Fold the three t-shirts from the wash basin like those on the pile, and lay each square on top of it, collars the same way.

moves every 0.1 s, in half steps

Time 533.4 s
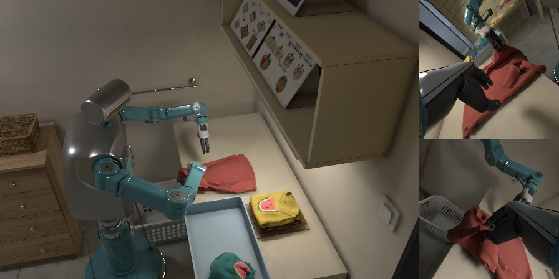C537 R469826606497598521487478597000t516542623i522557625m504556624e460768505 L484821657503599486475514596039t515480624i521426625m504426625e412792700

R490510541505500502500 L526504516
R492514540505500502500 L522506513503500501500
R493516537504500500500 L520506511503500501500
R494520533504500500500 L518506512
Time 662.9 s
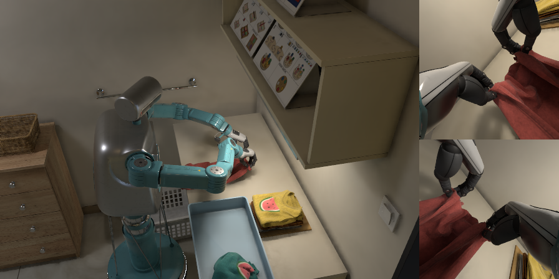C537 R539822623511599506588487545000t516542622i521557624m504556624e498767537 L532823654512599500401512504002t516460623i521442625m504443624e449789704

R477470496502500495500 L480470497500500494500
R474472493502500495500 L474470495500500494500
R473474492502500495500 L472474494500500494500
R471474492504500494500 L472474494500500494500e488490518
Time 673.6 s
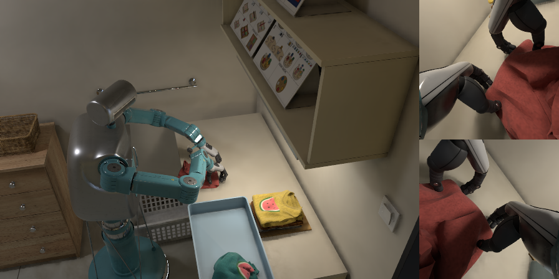C537 R498840614494600497589507546043t515518624i521576625m504576625e470775533 L491839646493600501401493508044t515483624i521424625m504424625e417795698

hold
Lt500500501
hold
Rt500499500 Lt500499501
L499502498
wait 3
L500502500t501500499
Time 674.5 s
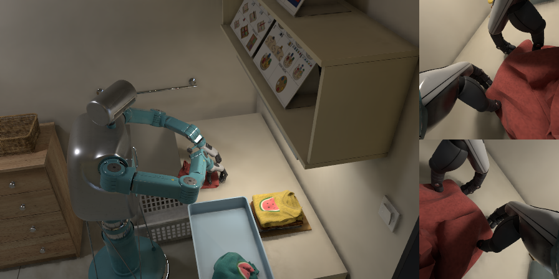C537 R498840614494600497589507546044t515517624i521576625m504576625e470776532 L491840645493600501401493508043t515482625i521424625m504424625e417795698

R500502500 L500504500
R500506500
L500504500
R500506500 L500504500
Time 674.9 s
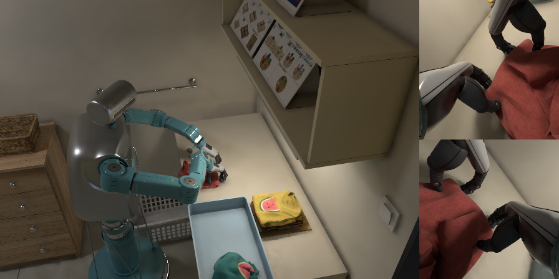C537 R498841614494600497589507546044t515517624i521576625m504576625e470776533 L491840645493600501401493508043t515482624i521424625m504424625e417796698

R500506500 L500504500t500501500
Rt500500501 L500504500
Rt500505500i500497500m500498500 L500504500t501493499i500504499m500503499
Rt500501500i500499500m500499500 L500506500t501486498i500509499m500505499
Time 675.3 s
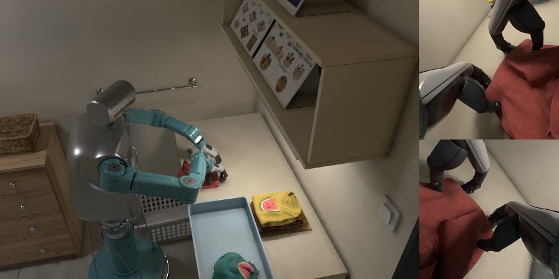C537 R498841614494600497589507546041t515519625i521575625m504575625e470776533 L491840645493600501401492508040t515481624i521426625m504425625e417796698

R500504500t500504499i500498500m500499500 Lt502480496i499513497m500507498
Rt501511498i500494499m500497499 L500504500t501483497m500506499
R500506500t501517497i500490499m500495499 L500504500t501490498i500506499m500505499
Rt501516497m500495499 Lt500499501i500501501m500502501
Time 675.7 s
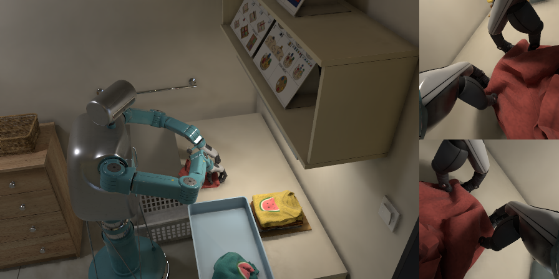C537 R498841614494600497589507546030t515526623i521569624m504572624e470776533 L491841645493600501401493508017t516466621i520436623m504432624e417796698

Rt501510498m500496499 L501504502t500503502i500499502
Rt500503500i500498500m500497500 L501506502t500504502m500501501
Rt500499501i500501500
Rt500498501 Lm500502500
R502506499t500497501 Lt499503501
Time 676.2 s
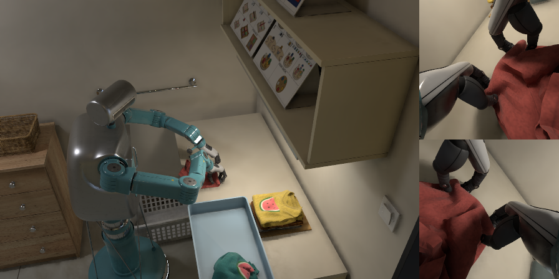C537 R498841614494600497589507546021t515531623i521567624m504568624e470776533 L491841645493600501401493508019t516468623i520435625m504433625e417796698

Rm500500501 Lt499504501i501500500
R500506500t500496501i500501501m500501501 Lt499505501i501498500m500499500
Rt500494502i500502501m500502501 Lt499507501i500496500m500497500
Rt500493501i500502500 Lt499508502i500496501m500496501
Rt500493501i500502500 Lt500508502
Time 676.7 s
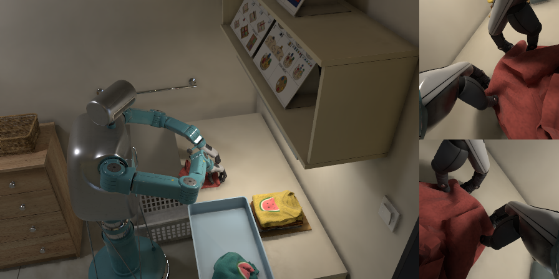C537 R498841614494600497589507546025t515529623i521569625m504569625e470776533 L491841645493600501401493508024t515470623i521431625m504431625e417796698

Rt500493501i500501500 Lt500509501m500499500
Rt500496501 Lt500502501i500502500m500501500
Rt500504500i500497499m500497499 Lt500495499i500506499m500503499
Rt501512497i499492498m500495498 L498506501t501487498i500509498m500505499
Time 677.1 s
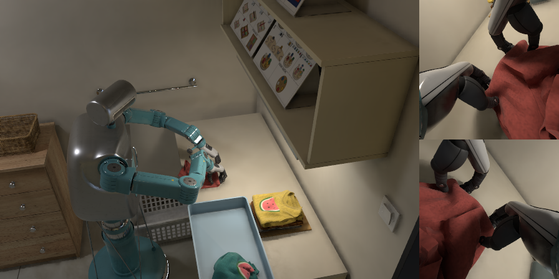C537 R498841614494600497589507546027t515527624i521569625m504569625e470776533 L491841645493600501401493508026t515472624i521432626m504431625e417796698

Rt502517495i499488497m500493498 Lt501484496i500511497m500506498
Rt502516496 Lt502484495i499509497m500506498
R502504499m500496499 Lt502486496i499508498m500505499
Rt501509498i500494499m500497500
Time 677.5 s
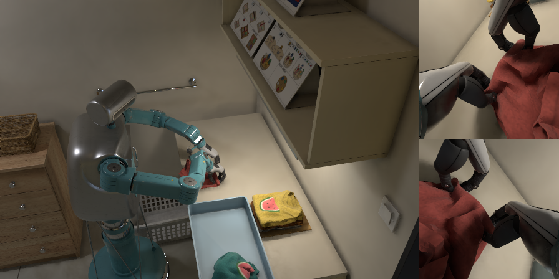C537 R498841614494600497589507546009t516538621i520562623m504563623e470777533 L491841645493600501401493508009t516462622i520440624m504437623e417796698

R502504499i500493499m500497500 Li500507498m500503500
R502506499t501509497i500492498m501497499 Lt501489496i500508497m500504499
Rt501510497i500492498m501496499 L501506502t501488496i500509497m500505499
Rt501511496i500492497
hold
Rt501511496i499491497m500496499
L500508500t501487496m500504499
hold
Rt501512496 L500506500i500509497
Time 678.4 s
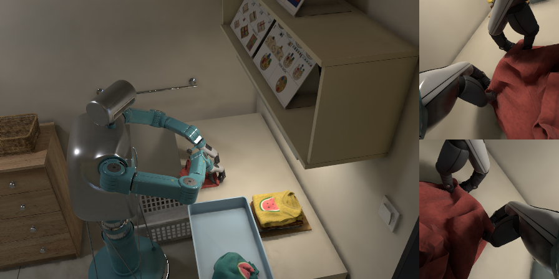C537 R498841614494600497589507546006t516539622i520561624m505559624e470777533 L491841645493600501401493508006t516461623i521440624m504439624e417796698

L501506502t501487495i500510497m500505498
hold
Ri500490497
Lt501486495
hold
Rm500496499
Li499510497
L500506500
R501494497500498496500t501513496 L501494502500500496500
R501476497503496492500 L501478504500500489500i499511496m501506498
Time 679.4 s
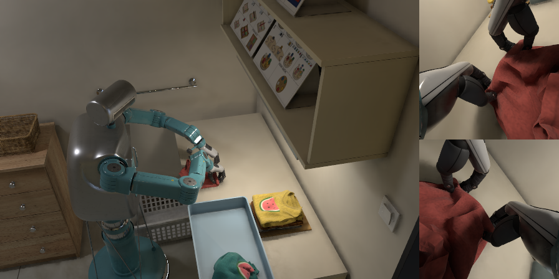C537 R498841614494600497588506546006t516539622i521560624m504559624e470776532 L491840645493600501401493508006t516461623i521441625m504439624e417796698

R501462497506496489500i500490497 L501464504498502486500
R501454497507496486500t501513495i500489497m500495498 L501456504498502484500
R503452497507496484500 L503452503498502484500t501486495
R506450498508498484500 L506450504497500482500
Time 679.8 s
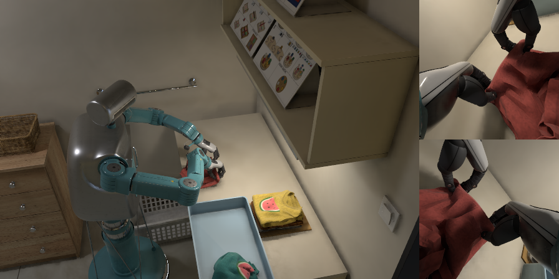C537 R499832614504600502587495549005t516540623i521561625m504559624e470774528 L492832646505600500401505509005t516461623i521441625m504441624e415795701

R504446499508500484500i499488496e503478481 L506448504499500481500
R504446499509500485500 L505446502499500481500
R504446500508500484500t501514495 L505446502499500481500i499512496
R506446500510500483500 L507446501497500482500
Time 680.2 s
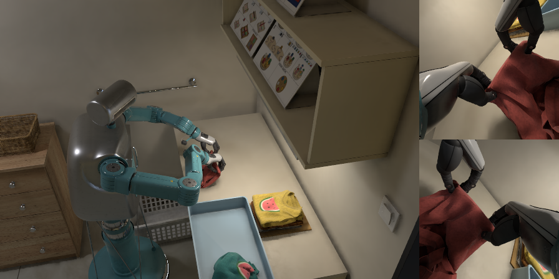C537 R500821614516598509586482549005t516540623i521560625m504559624e471770524 L493820646519598499402519509005t516460623i521440625m504441624e413793704

R509446501510500483500 L510446503497500482500
R512446502509500485500e503480490 L510448504500500483500t501486494
R514446503507500486500 L510448504500500483500e502484510
R514446503507500486500 L512448504498500484500
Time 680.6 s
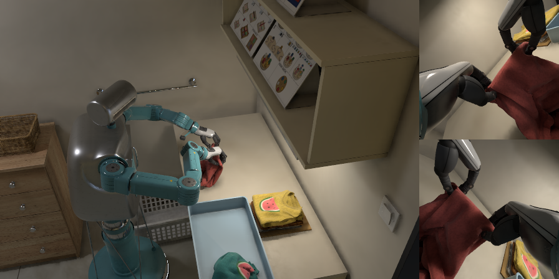C537 R502810614526596514583470547005t516540623i521560625m504559624e471766522 L496810647530596498405530509005t516460623i521440625m504441624e413790705

R514448503509500485500 L514448503498500484500
R514450503509500485500 L514448503500500483500
R516450502508500484500 L514446503500500483500t501486495
R518450501507500484500e500482494 L514446503498500484500
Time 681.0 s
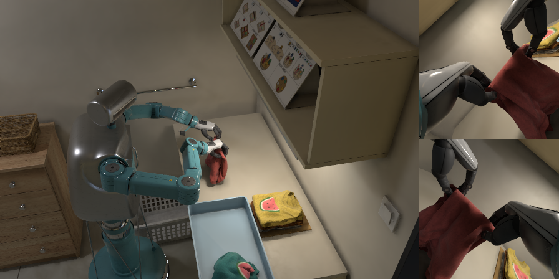C537 R506799615536591520579459545005t516540623i521561625m504559624e471764520 L499799647541591497409541509005t516460623i521440625m504441624e414788706

R520450503507500486500 L519450503498500484500
R524450506508500488500 L524450506498500486500m500505498
R527454504508500488500m500494498 L526452507498500486500i500513495
R529454503506500489500 L528454506498500486500
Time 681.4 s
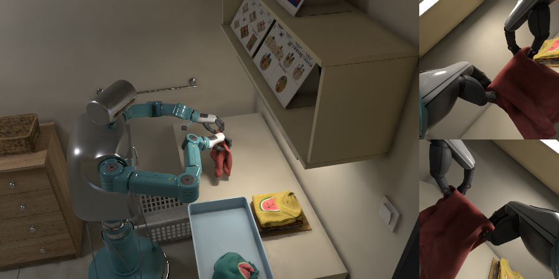C537 R510789616544586525575449543005t516540623i521561625m504559624e471761520 L504788648551586495414551508004t516460623i521440625m504441624e415786706

R530454505506500489500e501482502 L526454507498500486500
R531452507508500488500 L526454507498500486500
R531452507507500486500i500487496 L526454507499500487500
R530454505506500487500 L528454506499500487500
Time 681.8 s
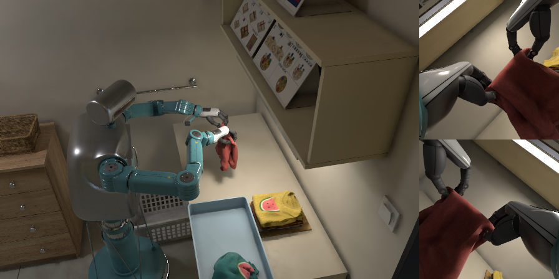C537 R517779617551581529570441540005t516540623i521561625m504559625e471758520 L509778650559581494420559508004t517460623i521440625m504441624e418783705

R530454505506500489500 L530452505498500486500e516484496
R528456506508500488500t501514494i499487495 L529456508498500486500
R519470505 L520470507
R509488501 L508486503500500496500
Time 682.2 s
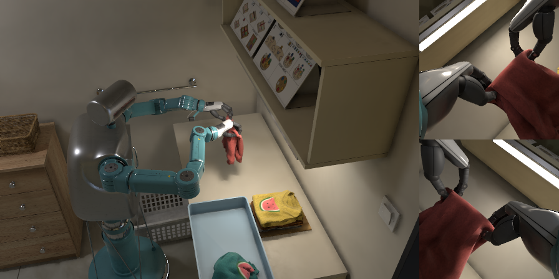C537 R524769619558575532565434537004t516540623i521560625m504559625e471756521 L516768651566575494426566507004t517460623i521440625m504441624e421781704

R502496499
hold
R500500500
hold
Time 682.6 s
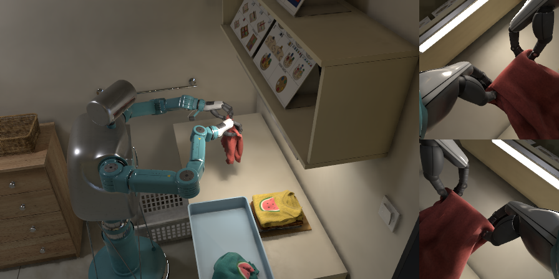C537 R524768619558575533565434537004t516540623i521560625m504559625e471756521 L516768651567574494426567507004t517460623i522440625m504441624e421781704

hold
hold
hold
hold
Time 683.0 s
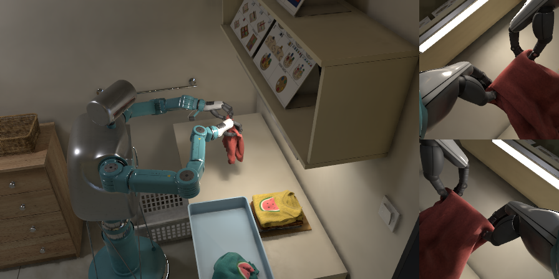C537 R524768619558575533565434537004t516540623i521560625m504559625e471756521 L516768651567574494426567507004t517460623i522440625m504441624e421781704

hold
hold
hold
hold
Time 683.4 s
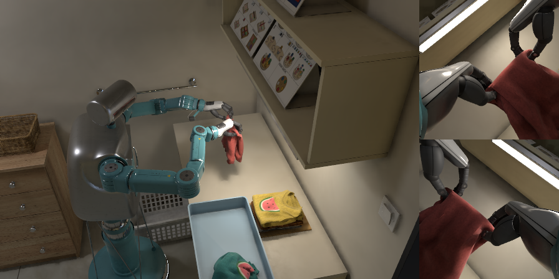C537 R524768619558575533565434537004t516540623i521560625m504559625e471756521 L516768651567574494426567507004t517460623i522440625m504441624e421781704

hold
hold
hold
hold
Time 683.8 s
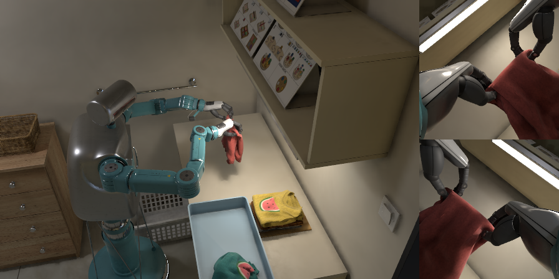C537 R524768619558575533565434537004t516540623i521560625m504559625e471756521 L516768651567574494426567507004t517460623i522440625m504441624e421781704

hold
hold
hold
hold
